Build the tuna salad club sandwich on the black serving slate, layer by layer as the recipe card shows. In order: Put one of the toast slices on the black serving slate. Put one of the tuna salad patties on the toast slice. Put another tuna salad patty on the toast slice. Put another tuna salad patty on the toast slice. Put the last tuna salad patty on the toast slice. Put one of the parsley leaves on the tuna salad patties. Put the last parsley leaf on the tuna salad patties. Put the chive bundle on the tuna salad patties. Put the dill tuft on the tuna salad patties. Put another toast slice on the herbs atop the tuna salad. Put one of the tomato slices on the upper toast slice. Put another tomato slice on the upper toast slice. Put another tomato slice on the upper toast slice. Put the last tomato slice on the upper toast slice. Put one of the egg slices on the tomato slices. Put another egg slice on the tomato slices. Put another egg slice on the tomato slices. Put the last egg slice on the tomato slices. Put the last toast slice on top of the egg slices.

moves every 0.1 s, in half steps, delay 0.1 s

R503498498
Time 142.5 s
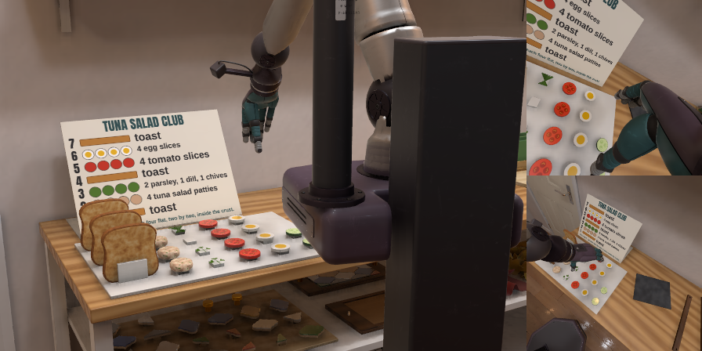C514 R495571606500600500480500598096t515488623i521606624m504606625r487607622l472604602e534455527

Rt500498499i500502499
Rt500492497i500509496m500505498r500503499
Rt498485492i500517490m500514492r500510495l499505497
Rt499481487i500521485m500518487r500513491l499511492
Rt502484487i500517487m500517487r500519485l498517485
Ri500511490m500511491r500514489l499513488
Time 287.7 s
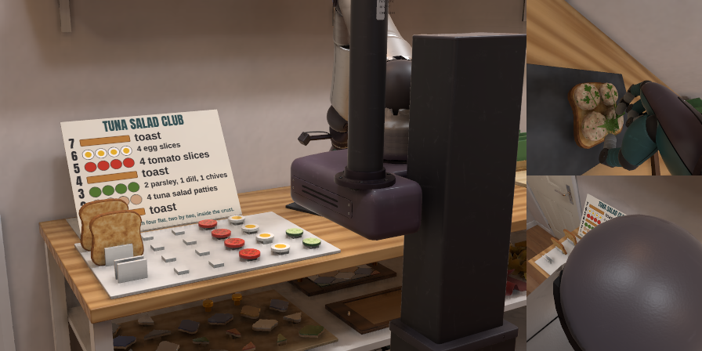C514 R554616683521598502491500600020t517522607i517570608m507545563r490542556l478541551e550493603

R500526500
R500536500
R500534500
R500522500
hold
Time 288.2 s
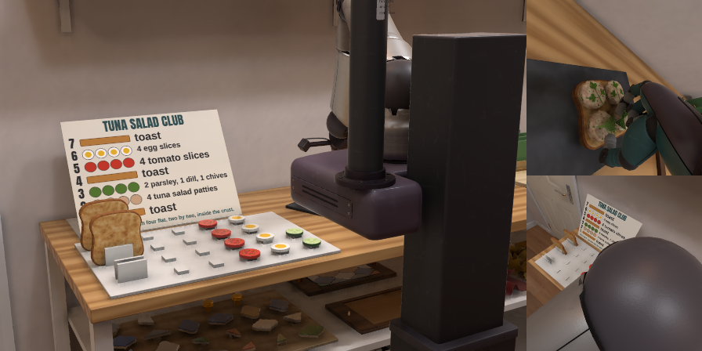C514 R554621684521598501491500600020t517522607i517570608m507545563r490542556l478541551e552497605

hold
hold
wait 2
R500500496
hold
R500500496
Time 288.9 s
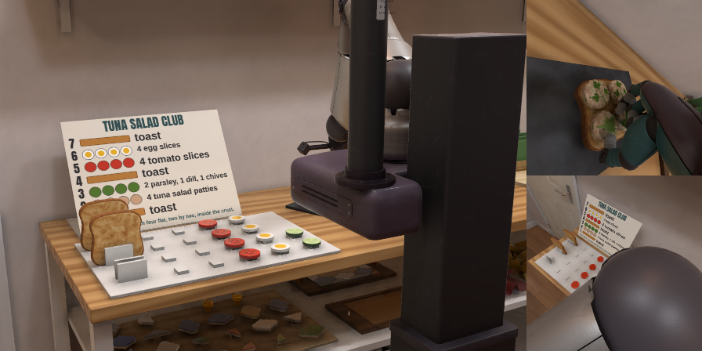C514 R554623684521598502491500600020t517522607i517570608m507545563r490542556l478541551e554498606

hold
hold
R499500498t500503499i501497499
R500498500t501500500i500499500
R498494501t500498500i500502500
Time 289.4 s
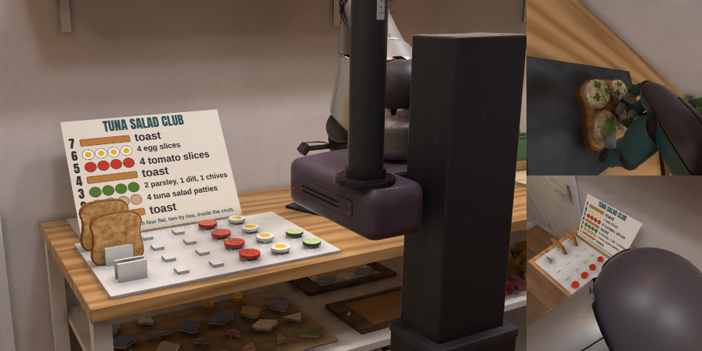C514 R554623683521598502491500600020t517522607i517570608m507545563r490542556l478541551e554498606

R500488500t499495500i499505500
R499474498t499496500m500499502r500499501l500499501
R501460495t499499500m500499505r500499502l500499504
R501448495m500500506r500499506l500499503e470464478
R502444496m500500506l501499506e454464474
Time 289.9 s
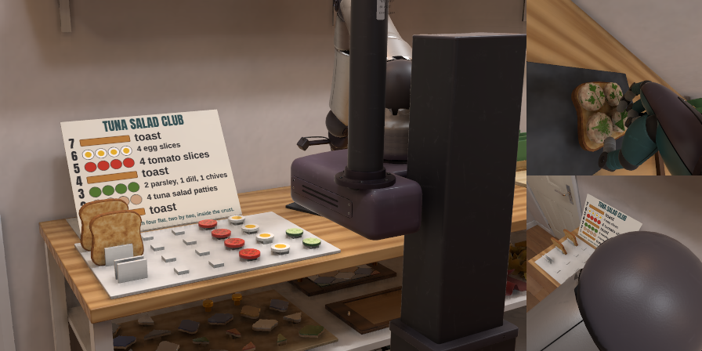C514 R554619684521598502491500600026t516518607i516574608m507544566r490541558l478540554e551496605

R501456497m500500506e457476479
Rm500499505r500500502
Rr500500502
Rr500500502l500500501
R503498498r500500502
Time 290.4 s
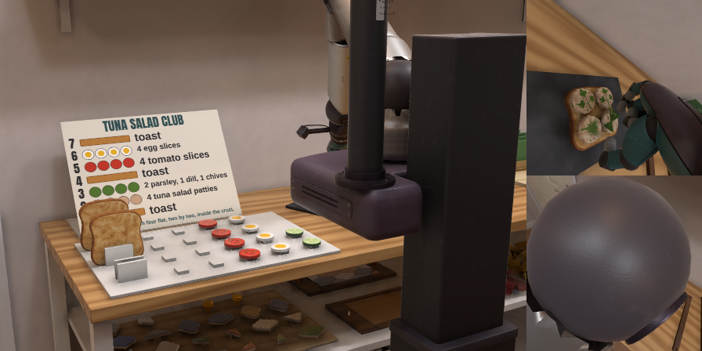C514 R554612684521598502491500600025t516519607i516575608m507543574r490540564l479539559e544491601

Rr500500502
hold
hold
Rt500499501i500503501m500500501
Rt501490509i499515506m499505512r500499505l500499501
Rt501474513i501535506m497527535r498509529l501498514
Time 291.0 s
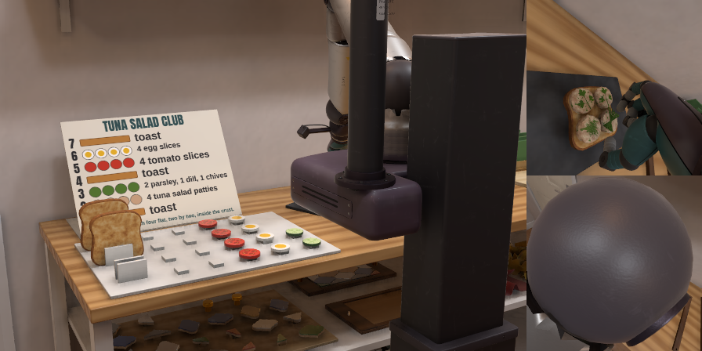C514 R554612684521598502491500600031t516516610i516580611m506544578r490540567l479539560e544491601

Rt500460506i504544499m497564537r495543547l497519540
Rt497458491i506536493m499577518r494580533l492562539
Ri504519492m501553499r499572510l488583507
Rt499487491i502507496m501524494r503540493l494560485
Rm500509496r503517492l499526481
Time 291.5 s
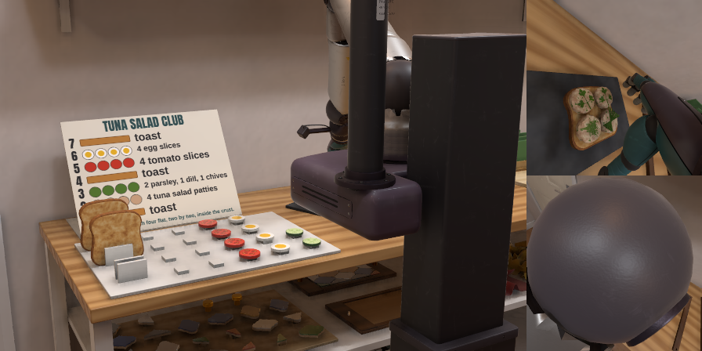C514 R554612684521598502491500600096t514467610i521628607m504624611r486618612l469610597e544491601

Rt501498497i500501500r501510494l501508491
R491496489501504502500t500506505i500495504m500496504r500499503l502498502e505494497
R474490473500508504500t500505505m500495504r500496504l501498503e514482492
R452478452499516510500i500496504m500495504r500495504e507464477
R430466428499522514500t500502502i500497503m500497502l501498502e492448463
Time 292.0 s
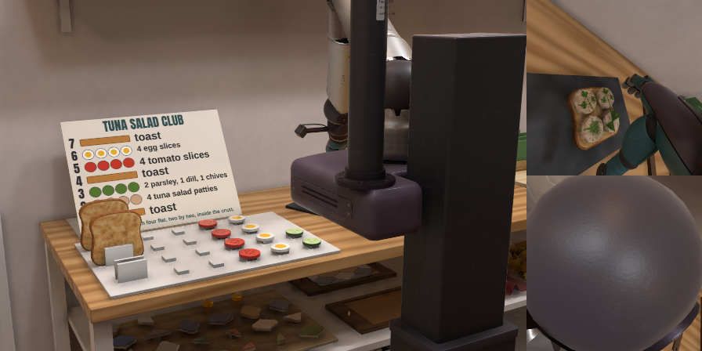C514 R552611682520598501494500600096t515469612i521625610m504625613r488625610l470621588e545490601

R416458411500528519500t500501500i500500499m500499500
R408456402501530518500t500510505i500495502m500497501
R408458402501532518500t500501500i500500501m500500501
R405464401501530518500t500507503i500495503m500498501
R403466402502530520500t501515507i500491505m500495502
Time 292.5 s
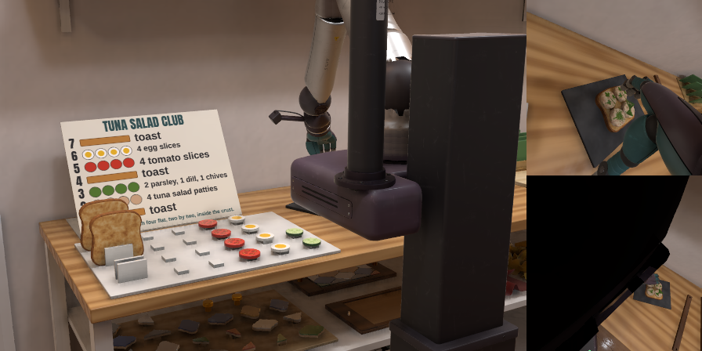C514 R534603665508600500514499599096t515474615i521622613m504622615r488624611l471619590e541478591

R401466403504530521500t500497499i500501500m500500501
R401466403505530523500t500499500i500501500m500500501
R401470403506530522500t500489494i500505498m500504499
R401474403507530524500
R402478405509530523500i500502499m500502499
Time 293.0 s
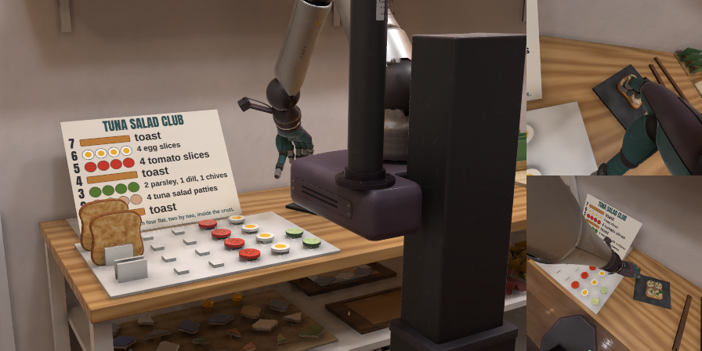C514 R512596645493600503535499594096t515475615i521621614m504622616r488624611l471619590e535470580

R402482405510530524500e450486448
R401486406512530523500e445492452
R401490403513528525500e441498454
R401492399515528524500
R402492396517528525500
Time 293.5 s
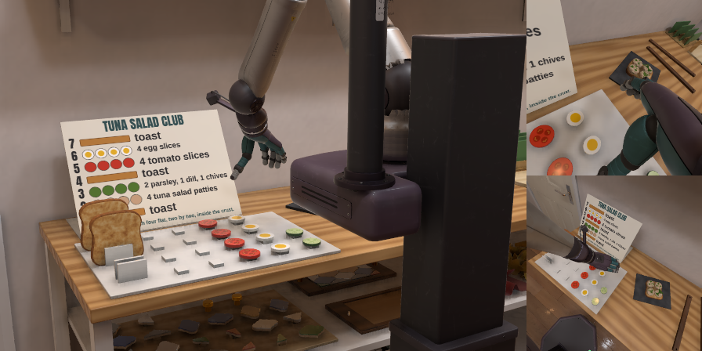C514 R491593626478596515554500584096t515472614i521622614m504623615r488624611l471619590e525467570

R401494391518528526500
R403498390520528525500
R403504390523528526500
R403510390524526525500
R406516391526526527500
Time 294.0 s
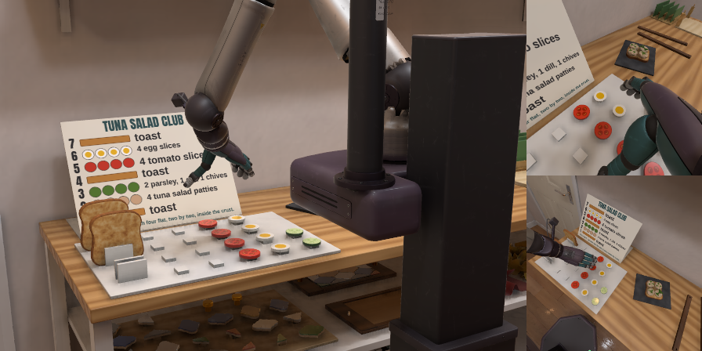C514 R467593603466587536571499570096t515472614i521622614m504623615r488624611l471619590e507471559

R403520395527524526500
R404524399530524526500
R400530404532524525500
R395536404533524524500
R394542403535524523500
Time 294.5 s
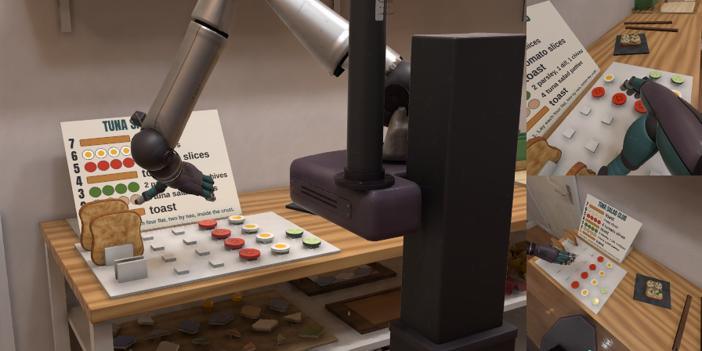C514 R446597583460570560583499556096t515472614i521622614m504623615r488624611l471619590e487488546

R395548404534522521500e413636403
R413550415530518519500
R437548435523514514500
R465536458515508510500
R485522479
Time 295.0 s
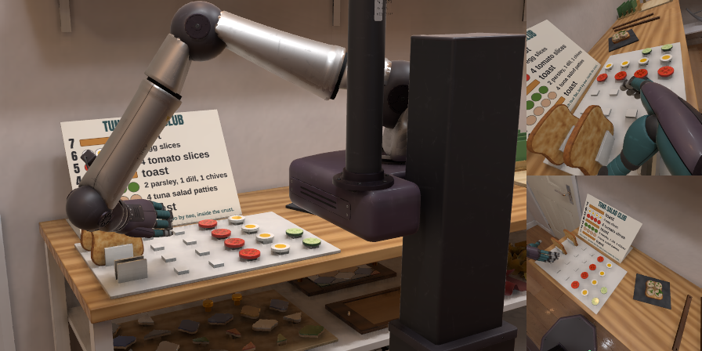C514 R429606568462552577590499545096t515472614i521622614m504623615r488624611l471619590e474512531

R496508493504500502500
hold
hold
R502498499
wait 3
R503496501
hold
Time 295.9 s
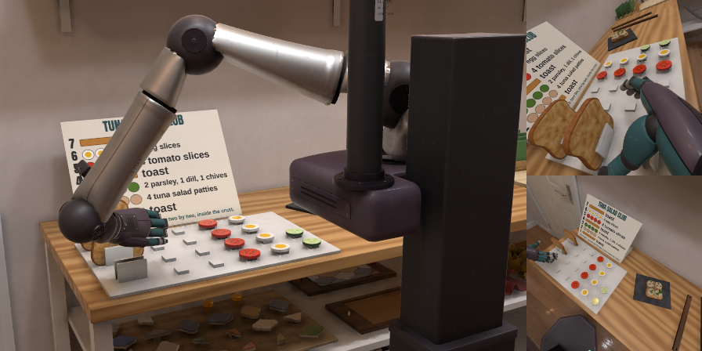C514 R428608567462550578590499544096t515472614i521622614m504623615r488624611l471619590e473514529

hold
hold
R498512515
R490524534
R481536549
R473536556
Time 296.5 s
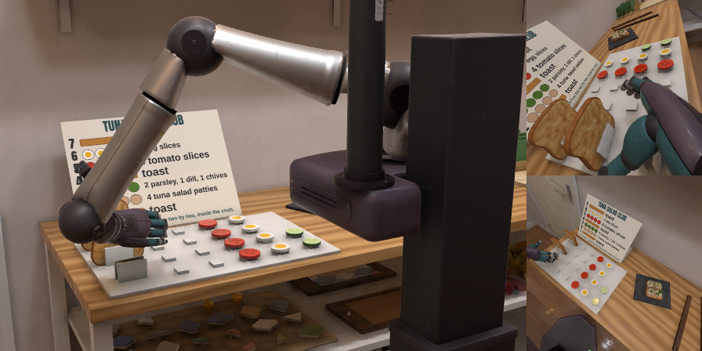C514 R427609570462550578590499544096t515472614i521622614m504623615r488624611l471619590e473515530

R476532552
R481526546
R490516530
R495506515
hold
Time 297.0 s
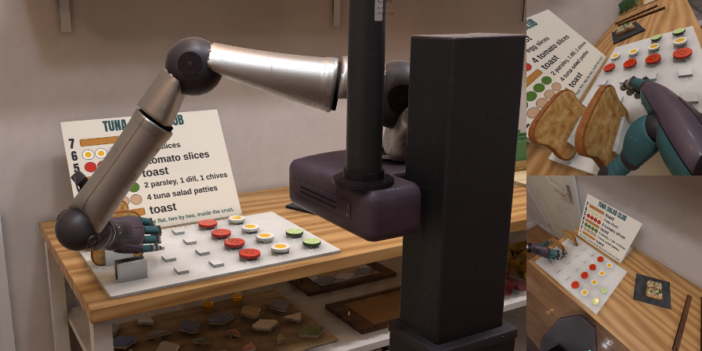C514 R422615580462550578590499544096t515472614i521622614m504623615r488624611l471619590e471524535

hold
R503498501
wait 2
Rt502498501i501495504m500496505
Rt504506505i501493504m500491504
Rt505515508i501492504m500490504
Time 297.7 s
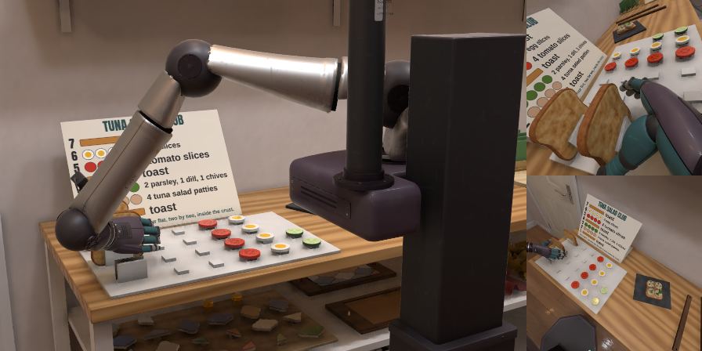C514 R422616581462550578590499544096t517472615i522618617m504619619r488624611l471619590e471524535

Rt496516507i500491504m500489503
Rt495512505i500493504m500491504
Rt496508502i499493503m500491503
Rt499505501i499493503m499490503
Rt501505501i499491503m499490502
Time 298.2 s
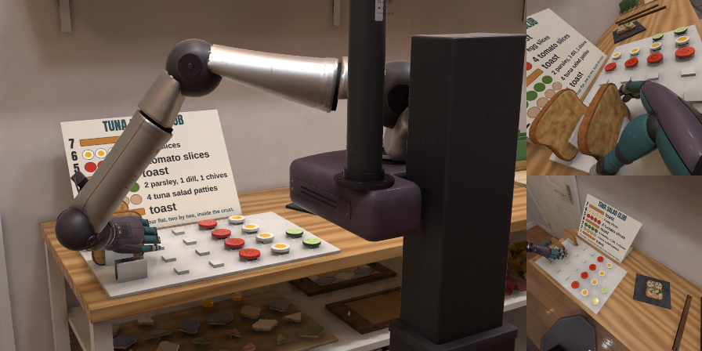C514 R422616581462550578590499544096t515485621i522610621m504609622r488624611l471619590e471524535

Rt504505501i499491503
Rt505505501i499490503m500493501
Rt502506501i499490503m500495501
Rt498507502
hold
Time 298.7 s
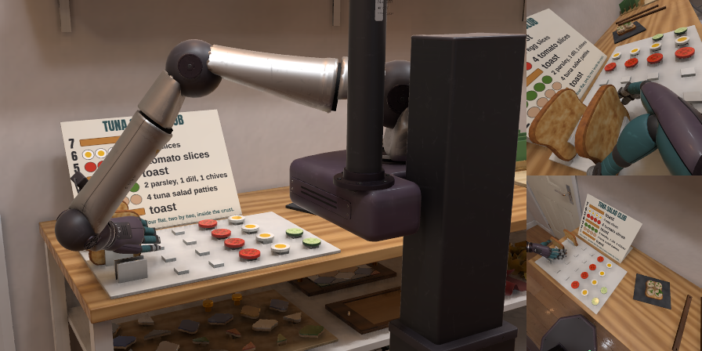C514 R422616581462550578590499544096t518482619i521605623m504604624r488624611l471619590e471524535

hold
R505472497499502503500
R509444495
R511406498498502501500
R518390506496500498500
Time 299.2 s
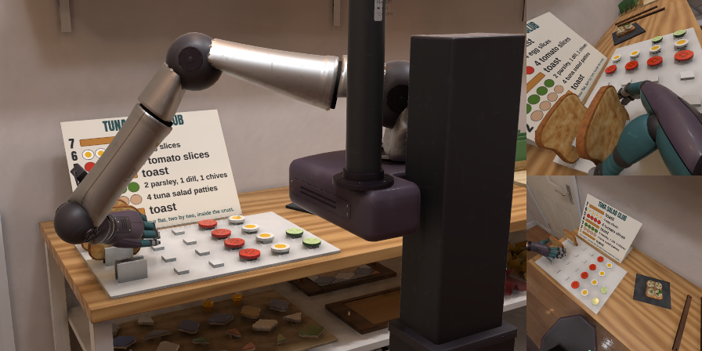C514 R423609580462550578590500543096t517481619i521604623m503604624r488624611l471619590e473518536

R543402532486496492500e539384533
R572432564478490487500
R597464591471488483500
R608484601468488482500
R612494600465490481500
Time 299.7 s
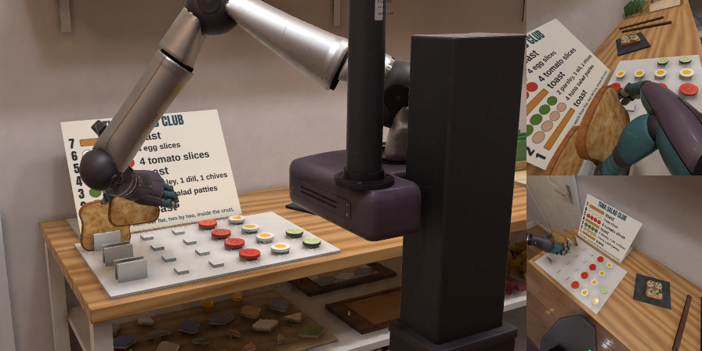C514 R434596590463562569588499548096t516481619i521604623m503604624r488624611l471619590e480498543

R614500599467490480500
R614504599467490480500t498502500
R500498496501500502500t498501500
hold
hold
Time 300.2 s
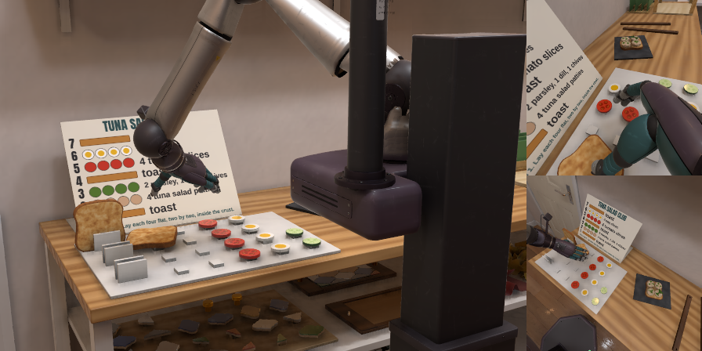C514 R447597602464574557585500553094t515490622i520597625m504601624r488624611l471619590e491487556

hold
hold
R502492503496494498500t500499501i500503500m500506501r500495504l500496504
R499488503492486495500t501488495i501522491m500518493r500496503l501497503
R497492507486476492500t501482492i501523489m500518491r500501499l500501499
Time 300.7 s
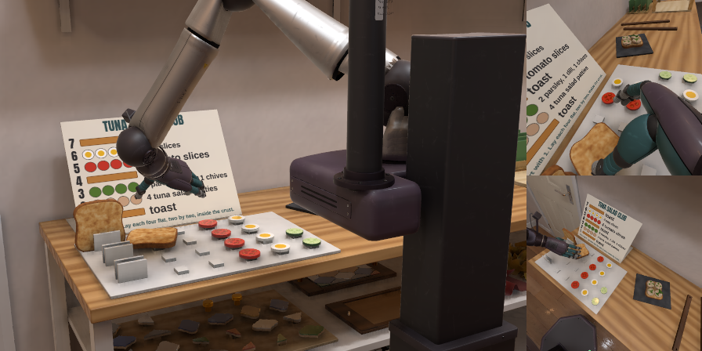C514 R445596600464573558585500553096t514488622i521600625m504605625r488621613l471617592e489488555

R495500510483470487500t499485492i500518490m500513491
R492508514481466484500
R492514514480462482500t500498498
R492518514480462482500
R495520515481462481500
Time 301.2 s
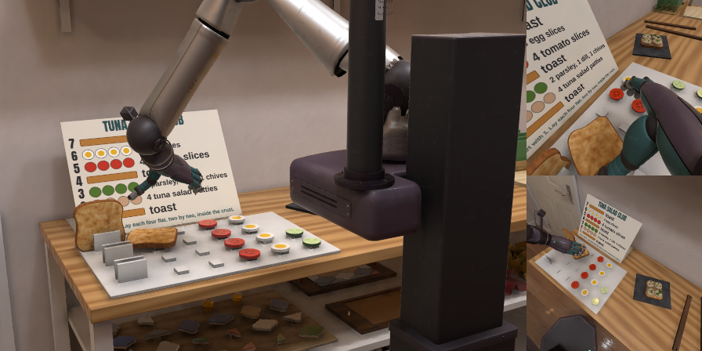C514 R443598602461583540571500570096t515471613i521622613m503622614r488624611l471619590e494484559

R493520516483462480500
R492520517485462479500
R489520516487462478500
R489520516485462476500
R490520515487462475500
